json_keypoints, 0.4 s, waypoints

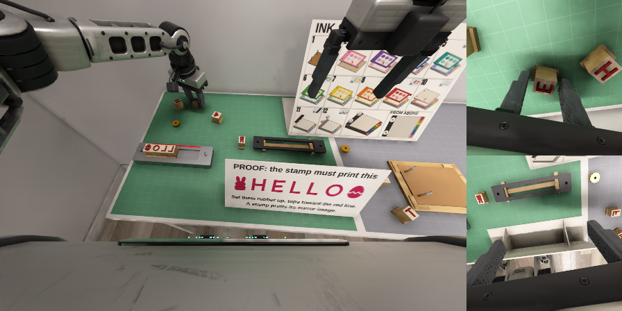R 349 -202 245, 0 0 -100, 0 -100 0, 110. L 581 137 28, 10 -6 -99, 48 87 0, 40. Base. Head 0 59. Camera 108 0 419, 52 0 -86, 0 -100 0
{"right": {"points": [349.3, -202.0, 364.5, 349.3, -136.9, 244.6, 349.3, -266.9, 244.5]}, "left": {"points": [569.0, 144.3, 146.8, 595.9, 163.8, 27.6, 566.6, 110.9, 27.6]}, "base": [0.0, 0.0, 0.000], "head": [0.001, 1.029]}

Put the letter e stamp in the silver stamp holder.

{"right": {"points": [350.1, -202.6, 364.9, 350.1, -137.5, 244.9, 350.1, -267.5, 244.8]}, "left": {"points": [568.4, 144.7, 146.8, 592.3, 160.3, 27.5, 568.3, 115.9, 27.6]}, "base": [-0.2, 0.0, 0.000]}
